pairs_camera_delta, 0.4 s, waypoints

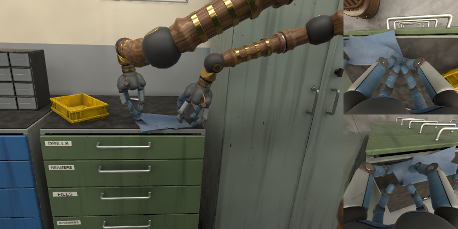R 71 14 1102, -34 77 55, -67 -61 44, 65, tips 0 -43 179, 42 0 179, 0 42 179, -42 0 179. L -164 -16 1101, 11 94 32, -68 31 -67, 5, tips 0 13 180, 14 2 180, 0 -12 182, -13 -2 180. Camera 1344, 3 -95 -31

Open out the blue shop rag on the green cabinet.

R: position x=+1 y=+4 z=+2 rotation rx=+0.3 ry=-0.1 rz=+0.1 grip=+10 thumb thumb_x=+0 thumb_y=-10 thumb_z=+2 index index_x=-1 index_y=+0 index_z=+0 middle middle_x=+0 middle_y=+0 middle_z=+0 ring ring_x=+0 ring_y=+0 ring_z=+0 | L: position x=+1 y=+1 z=+0 rotation rx=+0.0 ry=+0.0 rz=+0.1 grip=-5 thumb thumb_x=+0 thumb_y=-4 thumb_z=-2 index index_x=-5 index_y=-2 index_z=-2 middle middle_x=+0 middle_y=+7 middle_z=-3 ring ring_x=+5 ring_y=+2 ring_z=-3
